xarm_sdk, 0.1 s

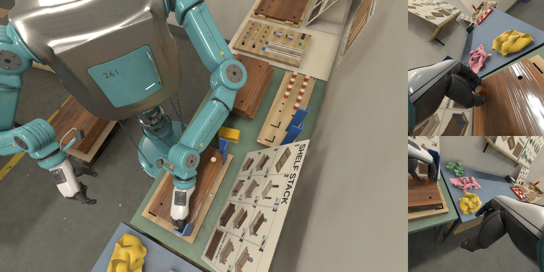R 376 -252 180, 2 18 -98, 95 -31 -3, 47, tips 15 4 124, 15 89 126, 6 44 74. L 566 -43 91, 14 -5 -99, -81 57 -14, 30, tips 15 -24 124, 24 -69 125, 6 -70 125. Base. Camera 687 21 808, -42 16 -89, 47 88 -6
right.set_servo_cartesian([375.6, -252.1, 179.8, -178.1, -10.1, 71.7])
right.set_gripper_position(415)
right.move_thumb(14.9, 4.3, 124.1)
right.move_index(15.2, 88.9, 125.8)
right.move_middle(5.9, 43.6, 74.4)
left.set_servo_cartesian([566.4, -42.8, 90.7, -171.8, 2.5, -124.6])
left.set_gripper_position(269)
left.move_thumb(15.4, -24.3, 124.3)
left.move_index(24.0, -69.5, 125.4)
left.move_middle(6.5, -70.1, 125.4)
base.move(0.0, 0.0, 0.0)

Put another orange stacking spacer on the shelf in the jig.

right.set_gripper_position(414)
right.move_thumb(15.0, 4.4, 124.5)
right.move_index(15.1, 88.2, 125.5)
right.move_middle(5.9, 43.6, 73.7)
left.set_servo_cartesian([566.3, -42.8, 103.7, -171.8, 2.5, -124.7])
left.set_gripper_position(267)
left.move_thumb(15.4, -24.4, 124.4)
left.move_index(23.3, -70.2, 125.4)
left.move_middle(6.5, -69.0, 125.6)
base.move(0.1, -0.1, 0.0)
